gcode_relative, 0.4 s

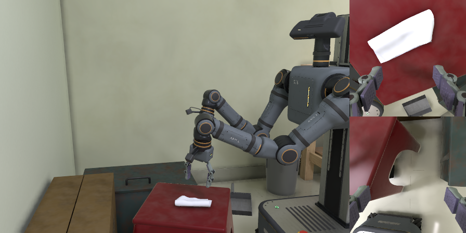R 520 -194 575, 34 19 -92, 0 -98 -21, 106. L 587 88 518, 6 -16 -99, 75 -65 15, 77. Camera 849 1176 1007, -16 -96 -21, -99 16 -2

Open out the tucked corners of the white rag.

T2 G91 G1 X15.4 Y-2.1 Z-13.5 A5.8 B-0.2 C-22.2 S47.1
